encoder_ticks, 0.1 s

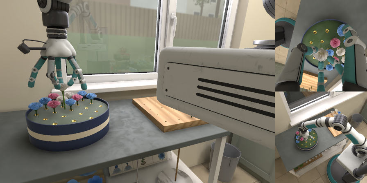R joints -24 40 91 0 49 65, 596 244 211, 0 0 -100, 75 -66 0, 38, tips 0 -27 146, 90 -29 145, 16 22 146, -16 22 146, -90 -29 145. Torso joints 767. Base. Camera 8 370 347, 76 -59 -28, -61 -79 3
1771,2503,3083,2050,2607,2793,38,0,-27,146,90,-29,145,16,22,146,-16,22,146,-90,-29,145,767,0,0,2048

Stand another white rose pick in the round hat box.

1769,2520,3077,2053,2592,2793,23,0,-21,143,90,-29,145,13,17,145,-13,18,144,-90,-29,145,767,0,0,2048
